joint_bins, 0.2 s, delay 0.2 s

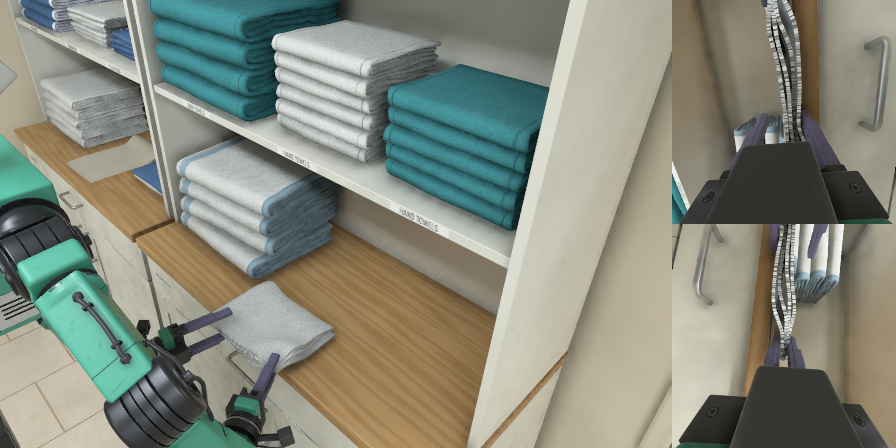R joints 4 73 -70 78 -128 -68 99, 368 -272 21, 86 51 1, -1 -1 100, 9. L joints 1 1 -76 61 -100 -69 31, 363 -119 24, 99 -16 -1, -1 0 -100, 48. Torso joints 789. Camera -37 -865 810, 58 60 -55, 72 -69 0

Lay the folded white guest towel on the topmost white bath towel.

128 128 128 128 128 128 128 14 128 128 128 129 128 128 127 102 128
